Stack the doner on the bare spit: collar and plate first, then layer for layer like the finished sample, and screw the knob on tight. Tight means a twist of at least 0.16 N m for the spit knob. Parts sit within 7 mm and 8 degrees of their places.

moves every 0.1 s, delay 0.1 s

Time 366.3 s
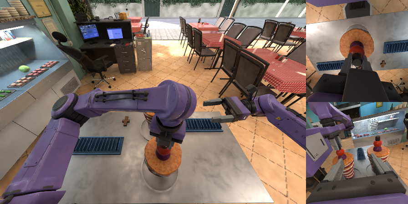C545 R555588324401517500500500600080e631584242 L507597292499600499408499539031e431570310 E500545

L500500499500554500500e501502500
L500500499500554500500e499499500
L500500499499554500500e499500500
L499500500499553500500e499502500
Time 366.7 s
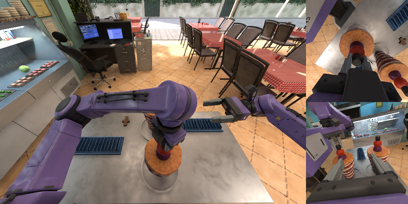C545 R556588324401517500500500600080e631584242 L507597292499600500455499589031e431571310 E500545

L499501500500553500500e499501500
L499500500500554500500e499501500
L499500500500551500500e501503501
L499500500500534500500e501505501
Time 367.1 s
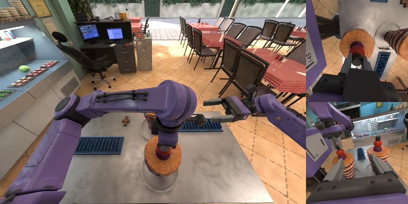C545 R556587324401517500500500600080e631584242 L507597293499600501523500597031e431571310 E500545

L499500501500516500500e501502500
hold
hold
hold
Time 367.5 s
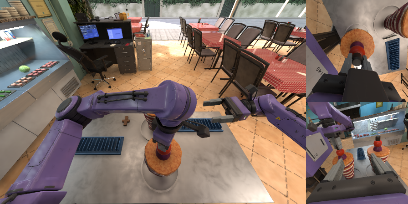C545 R556587324401517501500500600080e631584243 L507597293499600501552500586031e431572310 E500545

L499500501500499500513
hold
hold
hold
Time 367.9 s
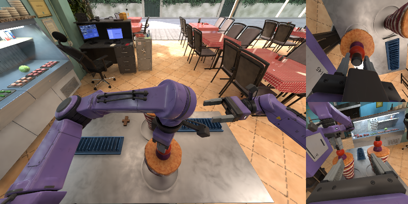C545 R556587324401517500500500600080e631584242 L507597293499600501551500586044e431572310 E500545

L500500499500497500500
L500500499500478500500
L500500500500458500500
L500500500500444500500e490472495
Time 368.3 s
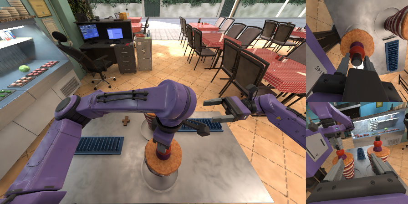C545 R556587324401517500500500600080e631584242 L507597293499600501544500590044e431570310 E500545

L500500500500440500500e491471493
L500500500500440500500e491470492
L500500500500440500500e491469490
L500499500500440499500e492468488
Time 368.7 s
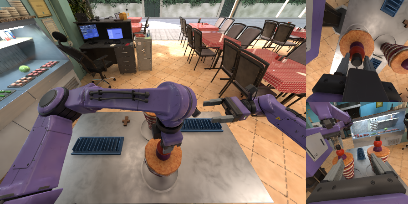C545 R556588324401517500500500600080e631584242 L507598292498600500471500596044e428560308 E500545

L500500500500440499500e493468486
L500499500500440500500e495468485
L500499500500440500500e497468483
L500499500500440500500e498469482
